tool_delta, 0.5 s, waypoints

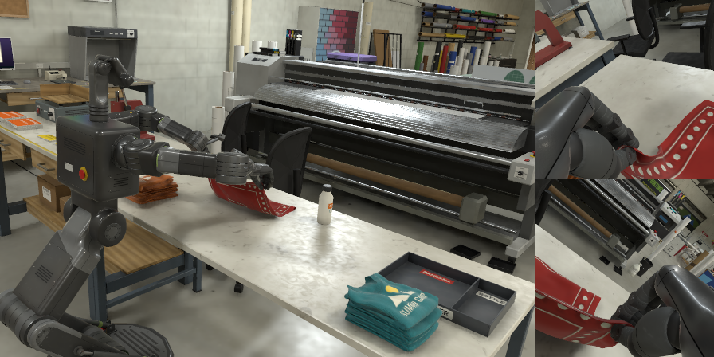R 16 622 1803, 26 92 29, 61 -39 69, 0, tips 16 40 124, 22 51 126, 4 49 126, -13 47 122, -27 49 109. L -223 621 2010, 25 92 29, 30 21 -93, 0, tips 12 -40 124, 21 -49 125, 3 -51 126, -13 -47 122, -28 -49 109. Base. Camera 778, 2 31 95, 100 -6 0

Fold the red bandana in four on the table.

R499439523504500500500t503528487i497480491m501490494r500500500l500501500 L448535523497497507500t506472487i498516493m501510495r500500500 B500500500
